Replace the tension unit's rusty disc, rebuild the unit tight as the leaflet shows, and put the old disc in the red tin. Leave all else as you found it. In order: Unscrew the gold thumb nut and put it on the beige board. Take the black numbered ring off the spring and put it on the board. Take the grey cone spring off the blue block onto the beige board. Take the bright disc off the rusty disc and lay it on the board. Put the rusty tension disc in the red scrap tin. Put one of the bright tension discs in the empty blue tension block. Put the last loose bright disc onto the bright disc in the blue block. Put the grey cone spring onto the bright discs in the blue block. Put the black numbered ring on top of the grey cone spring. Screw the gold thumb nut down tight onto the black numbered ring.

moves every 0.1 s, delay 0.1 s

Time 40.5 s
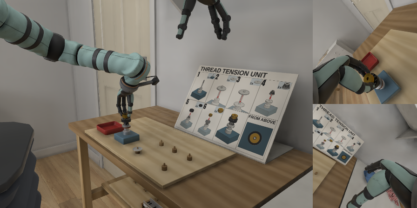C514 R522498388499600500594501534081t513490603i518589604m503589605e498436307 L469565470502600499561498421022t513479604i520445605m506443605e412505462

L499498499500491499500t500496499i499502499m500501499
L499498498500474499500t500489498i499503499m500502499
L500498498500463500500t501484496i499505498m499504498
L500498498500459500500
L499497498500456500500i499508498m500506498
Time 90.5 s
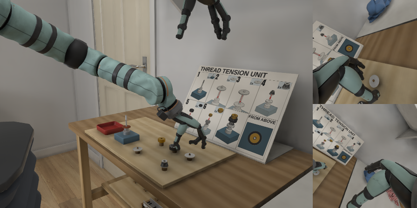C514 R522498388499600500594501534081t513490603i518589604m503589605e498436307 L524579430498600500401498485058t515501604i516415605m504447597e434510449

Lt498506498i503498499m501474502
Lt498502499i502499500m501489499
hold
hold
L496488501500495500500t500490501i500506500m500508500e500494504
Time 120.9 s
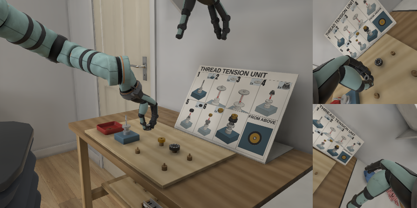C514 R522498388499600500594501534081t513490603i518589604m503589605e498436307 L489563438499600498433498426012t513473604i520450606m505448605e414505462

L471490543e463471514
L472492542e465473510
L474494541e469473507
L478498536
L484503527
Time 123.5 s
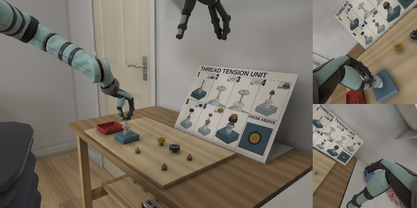C514 R522498388499600500594501534081t513490603i518589604m503589605e498436307 L469568471499600498433498426012t512473604i520450606m505448605e389490469

L499503498
L499504499t502490497i498507497m500506497
L499504499
L499503498
L499503498
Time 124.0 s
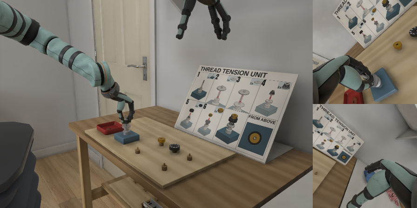C514 R522498388499600500594501534081t513490603i518589604m503589605e498436307 L469571471499600498433498426012t513473604i520450605m505448605e389492469

hold
hold
hold
Lt501494499i500504499m500503499
L499498499500501500500t500499500i500501500m500501500
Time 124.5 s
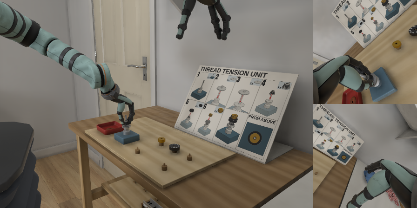C514 R522498388499600500594501534081t513490603i518589604m503589605e498436307 L469572471499600498433498426012t513473604i519450605m505448605e390493469

L499495499t500501500i500499500m500499500
L499492499t500502500i499498500m500498500
L499488499t500502500i499498500m500498500
L500484499t500503500i500498500m500497500
L500479499t500508500i500492500m500492500
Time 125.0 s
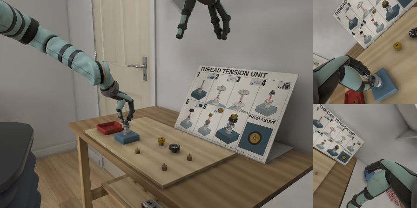C514 R522498388499600500594501534081t513490603i518589604m503589605e498436307 L469568471499600498432498427017t513475605i519447606m505445605e389491469

L502477498t500513500i500486500m500487500
L513483490i500487500
L526492482
L535498477
L540501474e539521493
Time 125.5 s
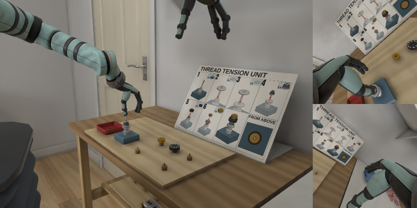C514 R522498388499600500594501534081t513490603i518589604m503589605e498436307 L477561466499600498432498427043t513488605i520433606m505432605e393490469

L541504473t500501500
L540507474
L539511475
L537516475
L533522477500499499500
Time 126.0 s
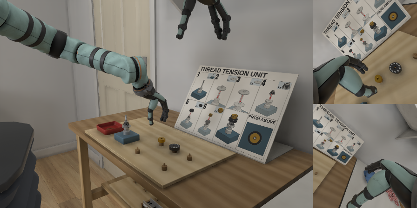C514 R522498388499600500594501534081t513490603i518589604m503589605e498436307 L500566452498600498432497427044t513489605i520432606m505432605e415503463

L529526480
L519526486
L509524491
L503520495
L499514498
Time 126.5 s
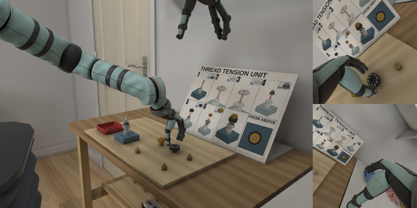C514 R522498388499600500594501534081t513490603i518589604m503589605e498436307 L512581444498600498433497426044t513489605i520432606m505432605e429513451

L498507499
hold
L499499499
hold
Lt500497500i500503500m500503500
Lt500495500i500505500m500505500
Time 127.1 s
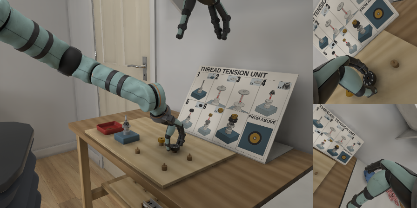C514 R522498388499600500594501534081t513490603i518589604m503589605e498436307 L512584444499600498433498426044t513489605i520432606m505432605e429516449

Lt500495500m500505500
Lt500495500i500506500m500505500
Lt500496500i500506500m500505500
Lt500496500i500506500m500505500
Lt500501500i500501500m500503500
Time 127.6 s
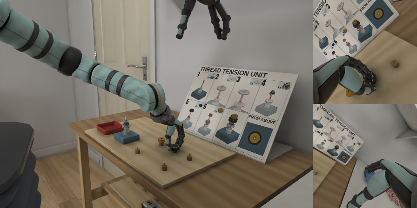C514 R522498388499600500594501534081t513490603i518589604m503589605e498436307 L512584444499600498433498426032t513484605i520439606m505439606e429516449

Lt500495499i500502499m500501499
Lt501491498i500504499m500503499
L499495499t501490498
L499492499i500505499m500504499
L500489499e502493503
L499485500i499506499
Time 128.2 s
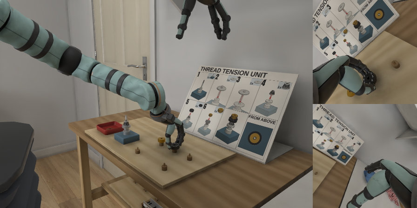C514 R522498388499600500594501534081t513490603i518589604m503589605e498436307 L512583444499600498433498426030t513482604i520440606m506439606e429515450

L495478502
L490472506
L479469513
L467469519
L460473522
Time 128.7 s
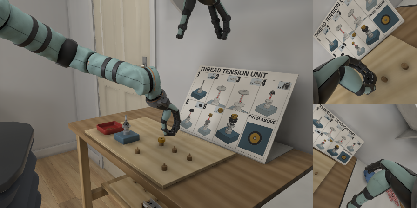C514 R522498388499600500594501534081t513490603i518589604m503589605e498436307 L507571448499600498433498426030t513483604i520440606m506440605e423508457

L458478524
L456482525e460471519
L455485526
L455490527
L458495525
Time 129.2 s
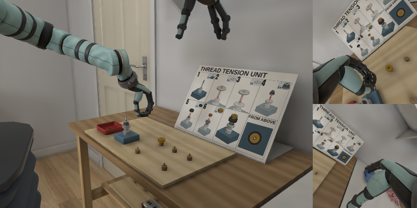C514 R522498388499600500594501534081t513490603i518589604m503589605e498436307 L484559462500600498433499426030t513483604i520440606m506440605e400494468

L468501519
L480504512
L490502505
L497500501
hold
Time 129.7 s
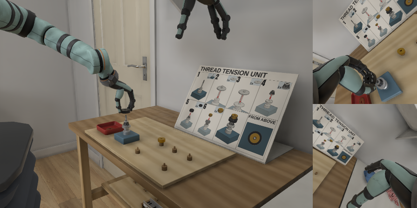C514 R522498388499600500594501534081t513490603i518589604m503589605e498436307 L469560471499600498433498426030t513483604i520440606m506440605e387485470

hold
L500501499501500500500
L500503499
L500502499
hold
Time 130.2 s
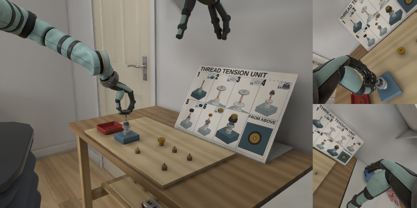C514 R522498388499600500594501534081t513490603i518589604m503589605e498436307 L469561471499600499433498426030t513483604i520440606m506440605e388486470

L499498499
hold
hold
L500500498
L500501498
L500502498
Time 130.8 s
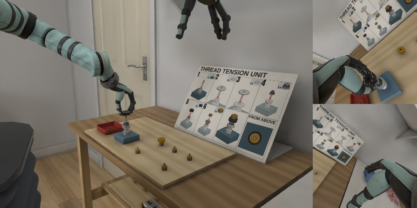C514 R522498388499600500594501534081t513490603i518589604m503589605e498436307 L469562471499600499433498426030t513483604i520440606m506440605e388487470

L500504499
L499504499
L499504499
L499504499
L499504498
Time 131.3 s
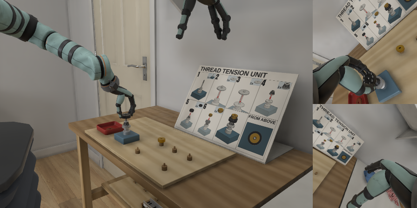C514 R522498388499600500594501534081t513490603i518589604m503589605e498436307 L469565471499600499433498426030t513483604i520440606m506440605e388489469

L499504498
L499504499
L499504499
L500503498
hold
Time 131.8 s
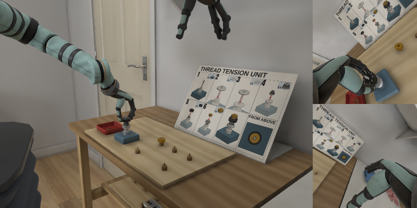C514 R522498388499600500594501534081t513490603i518589604m503589605e498436307 L469569471499600499433498426030t513483604i520440606m506440605e389491469

L499499499
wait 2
L499499499500501500500t501494499i499504499
Lt500498500i500501500m500501500
L499497499t500501500i500499500m500499500
L500494499t500501500i500499500m500498500
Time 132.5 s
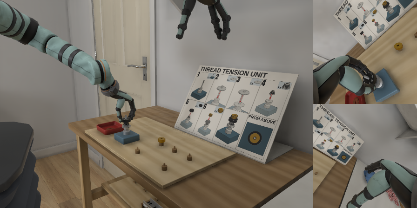C514 R522498388499600500594501534081t513490603i518589604m503589605e498436307 L469569471499600499432498427031t513483604i520440605m506440605e389491469

L500491499t500502500i500498500m500498500
L499489498t500502500i500497500m500497500
L499486498t500504500i500496500m500496500
L502484498t500503500i500495500
L511486495i500497500
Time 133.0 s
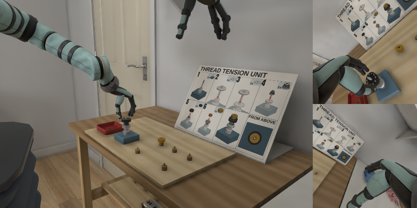C514 R522498388499600500594501534081t513490603i518589604m503589605e498436307 L469564471499600499432498427037t513486604i520437606m506436605e388488469

L521491490
L533499485e529517497
L541506482e539524493
L542512481
L540518481
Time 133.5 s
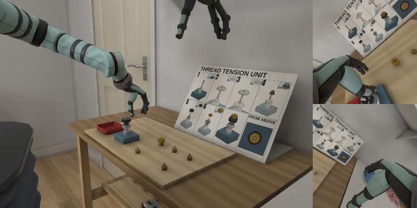C514 R522498388499600500594501534081t513490603i518589604m503589605e498436307 L484563466499600498432498427042t513488604i520434606m506434605e400494468

L535525483
L528530486
L517528491
L507524496
L502520498
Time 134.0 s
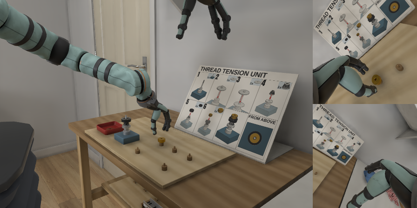C514 R522498388499600500594501534081t513490603i518589604m503589605e498436307 L501577458498600498432498427042t513488604i520434606m506434605e417509459

L500515498500499499500
L499507499
hold
hold
hold
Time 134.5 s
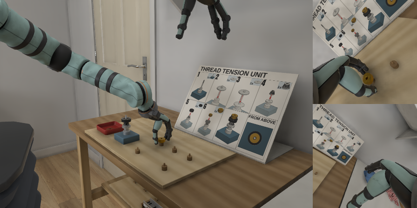C514 R522498388499600500594501534081t513490603i518589604m503589605e498436307 L502584458499600498433498426042t513488604i520434606m506434605e418513456

L499497499
L499496499
hold
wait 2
Lt500494500i500505500m500505500
hold
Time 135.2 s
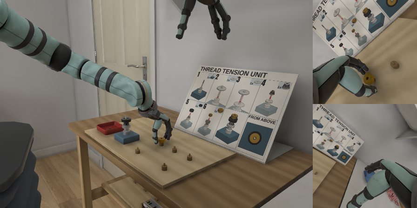C514 R522498388499600500594501534081t513490603i518589604m503589605e498436307 L502584458499600498433498426042t513488604i520434606m506434605e418513457

Li500506500m500505500
Lt500495500i500506500m500505500
Lt500496500i500506500m500505500
Lt500496500i500506500m500506500
Lt500496500i500507500m500506500
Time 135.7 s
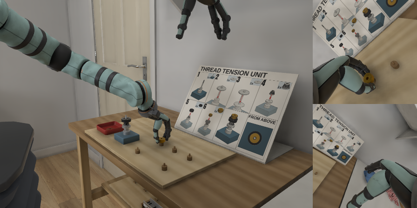C514 R522498388499600500594501534081t513490603i518589604m503589605e498436307 L502584458499600498433498426025t513480605i520443606m506442605e418513457

Lt500496500i500507500m500506500
Lt500499499i500502499m500501499
Lt500494499i499503499m500502499
L499498498t501490497i499504498m500503498
Lt501487497i499505498m499505498
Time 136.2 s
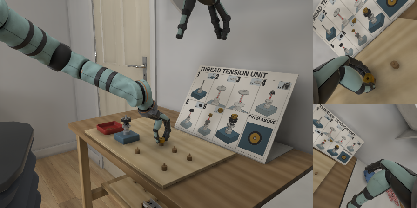C514 R522498388499600500594501534081t513490603i518589604m503589605e498436307 L502584458499600498433498426021t513479605i520447606m506446605e418513457

Lt501489497
Lt501489497i499507498m500506498
L500496499
L499494499
L499491499e502494503
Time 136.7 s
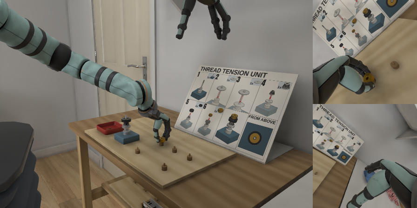C514 R522498388499600500594501534081t513490603i518589604m503589605e498436307 L502583458499600498433498426019t513478604i521447605m506446605e418513457

L500487498
L499481499
L495475501
L487470504
L475465509
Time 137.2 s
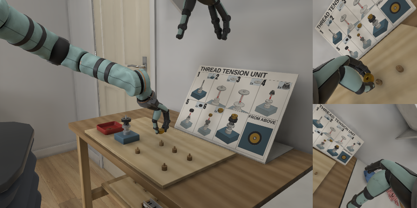C514 R522498388499600500594501534081t513490603i518589604m503589605e498436307 L500574458500600498433498426019t513478604i521447605m506446605e417508460

L465466512
L459473515
L457481516
L455487517e463468509
L461494515
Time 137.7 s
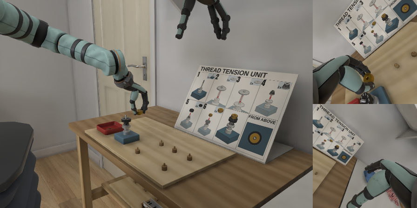C514 R522498388499600500594501534081t513490603i518589604m503589605e498436307 L480560467500600498433499426019t513478604i521447605m506446605e398494468

L473502510500500501500
L485505505
L494502501
L498499500
hold
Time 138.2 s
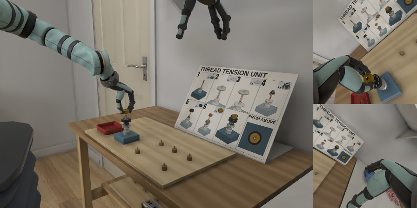C514 R522498388499600500594501534081t513490603i518589604m503589605e498436307 L470561471499600498433498426019t513478604i521447605m506446605e388486470

hold
L499499499
L500500500
hold
hold
hold
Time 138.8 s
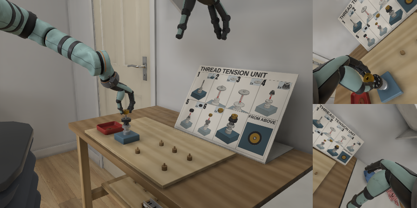C514 R522498388499600500594501534081t513490603i518589604m503589605e498436307 L470562471499600498433498426019t513478604i521447605m506446605e388486470

L499499498
L499500498
L499501499
L499502499
L499502499
L500502499
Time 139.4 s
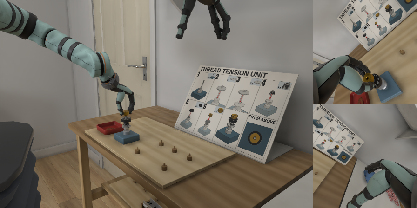C514 R522498388499600500594501534081t513490603i518589604m503589605e498436307 L469563471499600498433498426019t513478604i521447605m506446605e388487470

L500502499
L499502499
L499501499
hold
hold
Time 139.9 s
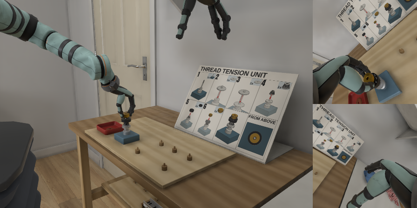C514 R522498388499600500594501534081t513490603i518589604m503589605e498436307 L470565471499600498433498426019t513478604i521447605m506447605e389489469

L499498499500503500500t502487497i498507498
L499499499500516500500t502486497m499506498
L499499498500529500500
L499498498500531500500i499508498
L499498499500528500500t500486496
